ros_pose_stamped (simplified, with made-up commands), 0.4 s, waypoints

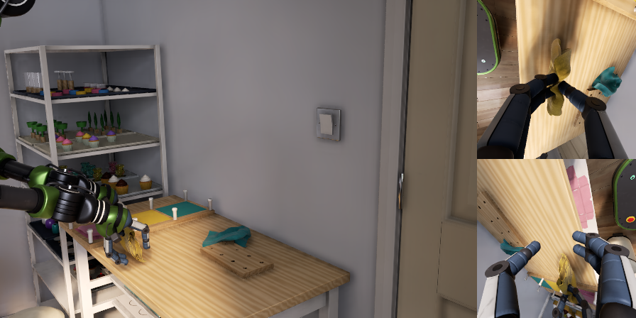R 346 -188 882, 47 9 -88, -85 32 -43, 50, tips 0 -34 145, 12 33 146, -12 33 146. L 386 -10 884, 45 2 -89, 89 4 45, 0, tips 0 9 147, 12 -6 148, -12 -7 148. Base. Camera -134 -1303 1383, 59 78 -21, 80 -60 -3
right_pose: {position: {x: 0.3458, y: -0.1876, z: 0.8821}, orientation: {x: -0.575, y: 0.780, z: -0.109, w: 0.224}}
right_gripper: {position: 0.0499}
right_thumb: {thumb_x: 0.0000, thumb_y: -0.0340, thumb_z: 0.1454}
right_index: {index_x: 0.0115, index_y: 0.0325, index_z: 0.1464}
right_middle: {middle_x: -0.0115, middle_y: 0.0334, middle_z: 0.1463}
left_pose: {position: {x: 0.3862, y: -0.0105, z: 0.8841}, orientation: {x: 0.671, y: 0.704, z: 0.166, w: 0.162}}
left_gripper: {position: 0.0000}
left_thumb: {thumb_x: 0.0000, thumb_y: 0.0086, thumb_z: 0.1467}
left_index: {index_x: 0.0115, index_y: -0.0061, index_z: 0.1480}
left_middle: {middle_x: -0.0115, middle_y: -0.0068, middle_z: 0.1477}
base: {forward: 0.0000, left: 0.0000, turn_left: 0.000}

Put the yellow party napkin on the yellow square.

right_pose: {position: {x: 0.3459, y: -0.1877, z: 0.8820}, orientation: {x: -0.575, y: 0.780, z: -0.108, w: 0.224}}
right_gripper: {position: 0.0503}
right_thumb: {thumb_x: 0.0000, thumb_y: -0.0343, thumb_z: 0.1459}
right_index: {index_x: 0.0115, index_y: 0.0328, index_z: 0.1465}
right_middle: {middle_x: -0.0115, middle_y: 0.0335, middle_z: 0.1462}
left_pose: {position: {x: 0.4663, y: 0.0584, z: 0.9696}, orientation: {x: 0.657, y: 0.721, z: 0.207, w: 0.071}}
left_thumb: {thumb_x: 0.0000, thumb_y: -0.0083, thumb_z: 0.1388}
left_index: {index_x: 0.0115, index_y: 0.0077, index_z: 0.1420}
left_middle: {middle_x: -0.0115, middle_y: 0.0061, middle_z: 0.1417}
